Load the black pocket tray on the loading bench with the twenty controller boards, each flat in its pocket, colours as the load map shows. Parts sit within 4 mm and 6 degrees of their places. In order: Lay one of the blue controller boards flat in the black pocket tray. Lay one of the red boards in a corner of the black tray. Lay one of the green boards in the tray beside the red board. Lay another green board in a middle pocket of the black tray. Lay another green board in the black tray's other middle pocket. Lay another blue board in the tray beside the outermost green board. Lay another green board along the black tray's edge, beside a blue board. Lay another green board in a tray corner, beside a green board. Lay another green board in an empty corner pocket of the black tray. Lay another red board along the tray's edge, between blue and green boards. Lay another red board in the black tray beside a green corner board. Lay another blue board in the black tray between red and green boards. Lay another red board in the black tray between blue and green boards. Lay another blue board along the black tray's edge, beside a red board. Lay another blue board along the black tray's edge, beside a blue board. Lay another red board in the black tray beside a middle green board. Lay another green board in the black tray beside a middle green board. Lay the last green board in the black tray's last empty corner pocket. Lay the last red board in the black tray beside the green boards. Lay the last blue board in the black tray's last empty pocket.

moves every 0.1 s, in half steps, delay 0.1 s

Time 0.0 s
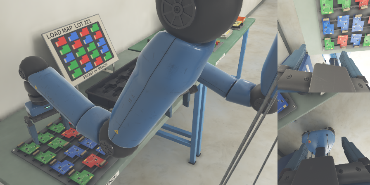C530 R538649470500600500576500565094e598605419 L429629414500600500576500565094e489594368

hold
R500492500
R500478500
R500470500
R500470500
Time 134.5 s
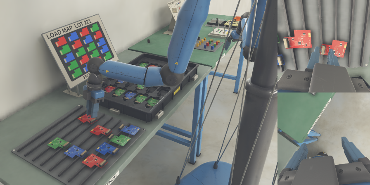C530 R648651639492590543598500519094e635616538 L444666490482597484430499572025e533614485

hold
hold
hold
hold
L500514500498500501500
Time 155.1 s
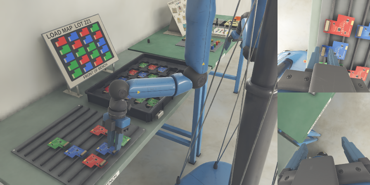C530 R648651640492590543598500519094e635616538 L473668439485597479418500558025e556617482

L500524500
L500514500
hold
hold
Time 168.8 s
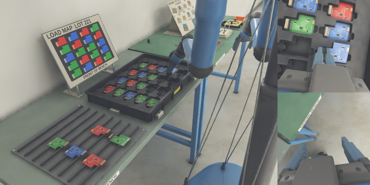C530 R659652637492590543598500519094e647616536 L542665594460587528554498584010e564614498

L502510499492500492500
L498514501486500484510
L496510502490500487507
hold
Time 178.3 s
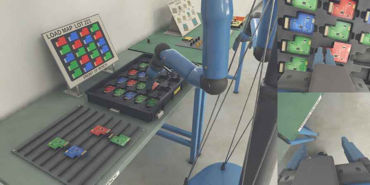C530 R659651637492590543598500519094e647616536 L510663546470593520554499584010e571616467

L500500500
L500508500
L499516498
L499514498
L501510497
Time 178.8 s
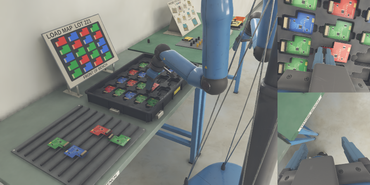C530 R659652637492590543598500519094e647616536 L510665546470593520554499584010e571616467

L503506497
L505506498499500498500
L502512499492500491500
L496516502486500484510
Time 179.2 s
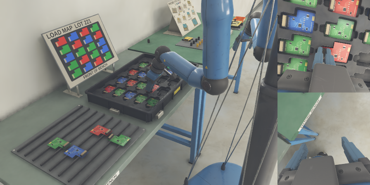C530 R659651637492590543598500519094e647616536 L510667545471593520554499584010e572616467

L496510502488502488507
hold
hold
L501500497
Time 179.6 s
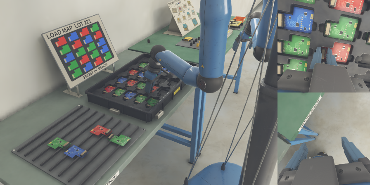C530 R659652637492590543598500519094e647616536 L510669546478597513555501584020e568616472

hold
hold
hold
hold
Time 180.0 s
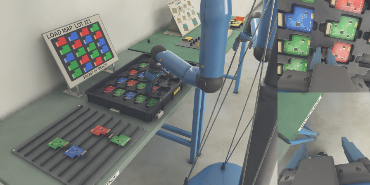C530 R659651637492590543598500519094e647616536 L510669546478597513555501584017e568616472

hold
L500484500
L497468497500498500508
L482456484500490500500
L465454465500482500500
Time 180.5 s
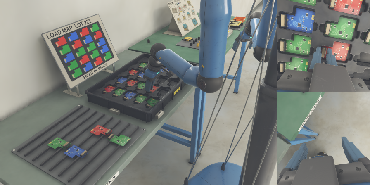C530 R659651637492590543598500519094e647616536 L510666545478597513554501584017e568616472

L448462446500474500500
L435472432500468500500
L428482425500464500500
L426490426500464500500
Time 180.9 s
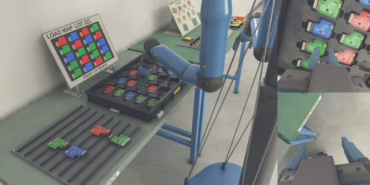C530 R659652637491590543598500519094e647616536 L499657534476597509538500593025e569616474

L428498425498464501500
L429500424498464501500
L428500425498464501500
L428500425498464501500
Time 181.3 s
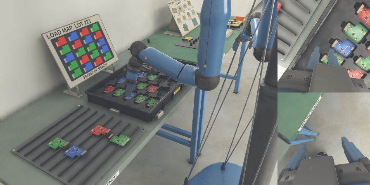C530 R659651637491590543598500519094e647616536 L483656517475597503511500599025e566617477

L428500425499464503500
L429500424501462502500
L430500426500462500500
L430500426498464501500
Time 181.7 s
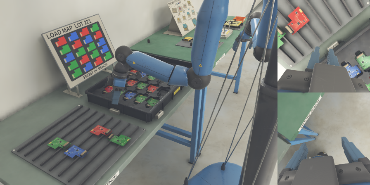C530 R659651637491590543598500519094e647616536 L468656501475597496483500599025e557616480

L429500424498464501500
L430502426498464501500
L430504426498464501500
L430506426500464500500
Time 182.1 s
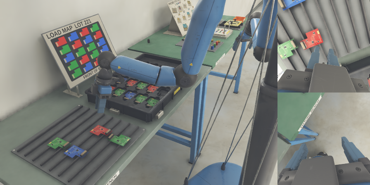C530 R659651637491590543598500519094e647616536 L452656484477597489457500590025e544614481

L432508425500464500500
L432514425499464503500
L433520427499464503500
L434524430500466500500
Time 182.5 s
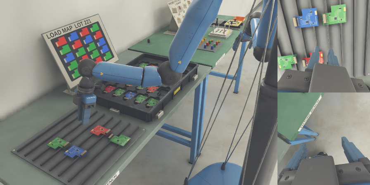C530 R659651637491590543598500519094e647616536 L437659467481597483434500575025e528609478

L442528438500470500500
L452530451498476501500
L468526466499482503500
L480518480501488502500
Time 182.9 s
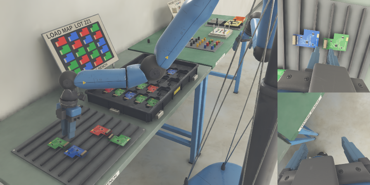C530 R659651637491590543598500519094e647616536 L425665453486597479418501558025e512600473

L492510492
L497502499
hold
hold
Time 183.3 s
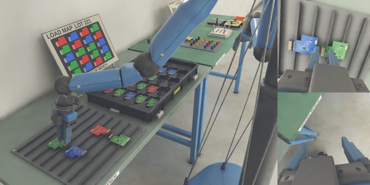C530 R659651637491590543598500519094e647616536 L422668450487597479415500553025e508597472

hold
L500514500
L500526500
L500522500
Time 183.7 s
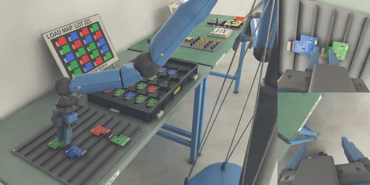C530 R659651637492590543598500519094e647616536 L422670450486597479415500553025e508597472

L500512500
L500506500
hold
hold
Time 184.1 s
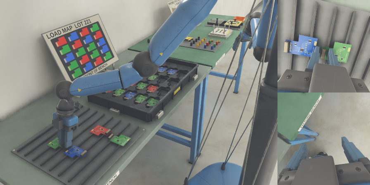C530 R659651637492590543598500519094e647616536 L422673450486597479415500553025e507596472

L500498500500500500475
hold
hold
hold
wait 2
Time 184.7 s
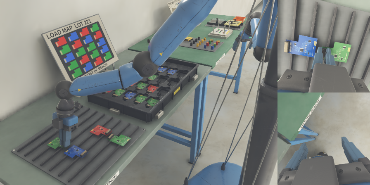C530 R659651637492590543598500519094e647616536 L422672450486597478415500553010e507596472

hold
hold
L500484500
L503466503498502501500
L514454518498508501500
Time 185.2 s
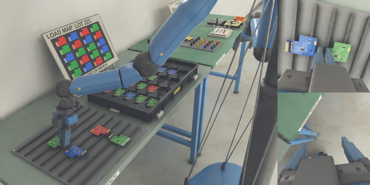C530 R659651637492590543598500519094e647616536 L422670450486597478415500553010e507596472

L531450535500514500500
L548452553500520500500
L560462567498526501500
L567472578498528501500
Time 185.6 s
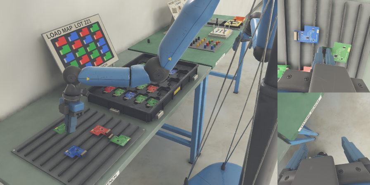C530 R659651637492590543598500519094e647616536 L430659460482596480423499564010e518604475

L570480579498530501500
L570486579498530501500
L570490580500530500500
L571494582500532500500
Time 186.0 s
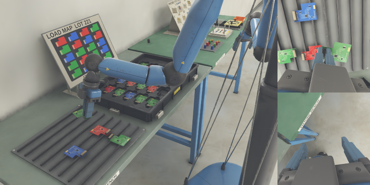C530 R659652637492590543598500519094e647616536 L445655477477596483439500579010e535612480

L570498580498532501500
L570500580500532500500
L571502582501532502500
L571502582501530502500
